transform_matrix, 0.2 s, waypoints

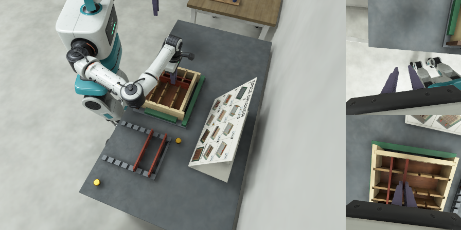R 456 -156 98, 0 0 -100, -31 -95 0, 7. L 331 301 196, 0 0 -100, -9 -100 0, 34. Base. Camera 483 -911 1021, -2 50 -86, 100 4 0
right matrix: 0.950 -0.313 0.003 0.456 -0.313 -0.950 0.001 -0.156 0.003 -0.002 -1.000 0.098; gripper: 0.007
left matrix: 0.996 -0.088 0.001 0.331 -0.088 -0.996 -0.004 0.301 0.001 0.004 -1.000 0.196; gripper: 0.034
base: 0.000 0.000 0.000

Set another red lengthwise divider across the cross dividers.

right matrix: 0.950 -0.313 0.004 0.456 -0.313 -0.950 0.001 -0.156 0.004 -0.002 -1.000 0.095; gripper: 0.000
